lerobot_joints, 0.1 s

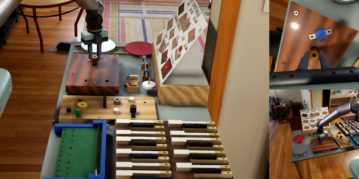R joints -37 42 8 92 -7 47 -69, 460 381 852, 0 0 -100, 89 45 0, 29. Torso joints 485. Base. Camera 544 -1274 1673, 5 86 -51, 100 -3 5
{"j1.pos": -36.7, "j2.pos": 41.6, "j3.pos": 7.9, "j4.pos": 92.0, "j5.pos": -7.3, "j6.pos": 46.9, "j7.pos": -69.1, "grip.pos": 26, "t1.pos": 484.8, "forward.pos": 0.0, "left.pos": 0.0, "turn_left.pos": 0.0}

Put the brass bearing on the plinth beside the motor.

{"j1.pos": -36.7, "j2.pos": 41.7, "j3.pos": 7.9, "j4.pos": 92.0, "j5.pos": -7.3, "j6.pos": 46.8, "j7.pos": -69.1, "grip.pos": 0, "t1.pos": 484.8, "forward.pos": 0.0, "left.pos": 0.0, "turn_left.pos": 0.0}
